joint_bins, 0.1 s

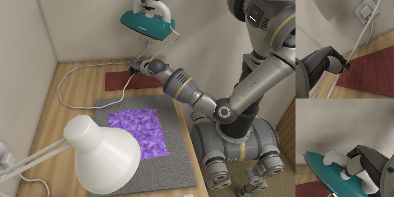R joints 137 19 -133 86 117 -108 173, 535 -198 1253, 18 -12 -98, -58 -82 0, 1, tips 13 29 103, 17 45 106, 4 38 101, -10 37 100, -24 43 91. L joints 42 14 -46 88 52 -45 -16, 590 -94 986, 23 -36 -91, -48 77 -42, 0, tips 12 -35 105, 18 -42 106, 3 -38 105, -10 -38 102, -23 -40 92. Torso joints 308. Camera 642 781 1633, -9 -72 -69, -99 12 1

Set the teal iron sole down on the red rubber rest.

128 128 128 128 128 128 128 0 128 128 128 128 128 128 128 128 128 128 128 128 128 128 128 128 128 128 128 128 128 128 1 128 128 128 128 128 128 128 128 128 128 128 128 128 128 128 128
